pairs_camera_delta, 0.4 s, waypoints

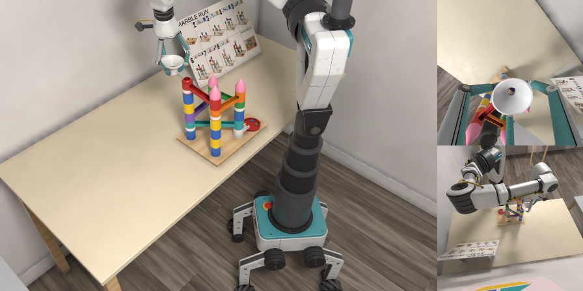R -157 -258 1365, 3 64 77, 48 -68 55, 31, tips 0 -20 198, 20 11 199, -20 11 199. Base. Camera 1873, 0 -70 -71

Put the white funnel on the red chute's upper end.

position x=+47 y=+12 z=-20 rotation rx=+0.3 ry=+0.7 rz=-0.7 grip=-14 thumb thumb_x=+0 thumb_y=+12 thumb_z=-3 index index_x=-20 index_y=-10 index_z=-7 middle middle_x=+20 middle_y=-10 middle_z=-7
